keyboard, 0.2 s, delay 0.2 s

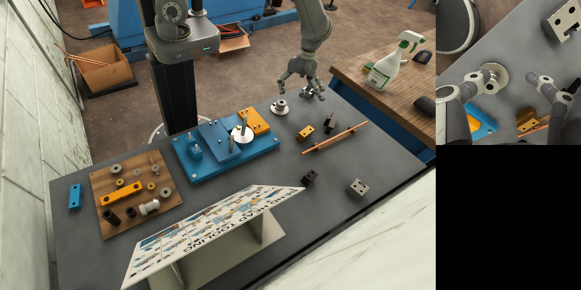R 347 646 772, 0 100 0, 98 0 -21, 60, tips 0 -43 176, 30 125 157, 0 40 178, -30 122 159. Base. Camera 729, 2 81 59, 100 -2 0

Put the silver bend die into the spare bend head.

> a15 r4 s12 q1 x1
